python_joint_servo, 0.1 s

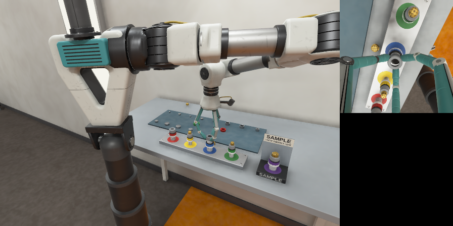R joints 76 100 -101 138 -106 72 76, 214 -339 91, -2 2 -100, -81 58 3, 25, tips 0 -22 198, 15 8 198, -16 8 198. Torso joints 490. Base. Camera -524 -319 561, 89 18 -42, 16 -98 -8
arm.servo_j([1.328, 1.743, -1.770, 2.407, -1.858, 1.252, 1.325])
arm.gripper.move(0.025)
arm.move_thumb(0.000, -0.022, 0.198)
arm.move_index(0.015, 0.008, 0.198)
arm.move_middle(-0.016, 0.008, 0.198)
torso.move(0.490)
base.move(0.000, 0.000, 0.000)

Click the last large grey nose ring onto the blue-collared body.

arm.servo_j([1.328, 1.747, -1.770, 2.408, -1.857, 1.252, 1.322])
arm.gripper.move(0.010)
arm.move_thumb(0.000, 0.002, 0.190)
arm.move_index(-0.013, -0.014, 0.183)
arm.move_middle(0.013, -0.012, 0.183)
